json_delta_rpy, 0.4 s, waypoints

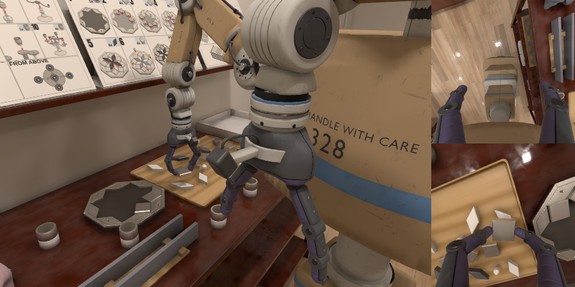R 70 -544 832, 0 0 -100, 99 -14 0, 37, tips 0 -26 146, 0 27 147. L 283 -32 1032, 0 0 -100, 0 -100 0, 126, tips 0 75 146, 0 -74 147. Base. Camera 513 140 1276, -59 -70 -40, -77 64 1

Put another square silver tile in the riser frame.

{"right": {"position": {"x": 86.3, "y": -25.9, "z": -5.9}, "rotation": {"roll": -0.2, "pitch": -0.4, "yaw": -16.6}, "grip": 0.17, "thumb": {"thumb_x": 0.0, "thumb_y": 6.6, "thumb_z": -1.8}, "index": {"index_x": 0.0, "index_y": -9.9, "index_z": -2.1}}, "left": {"position": {"x": -0.1, "y": 0.2, "z": 0.1}, "rotation": {"roll": -0.1, "pitch": 0.0, "yaw": 0.0}}}
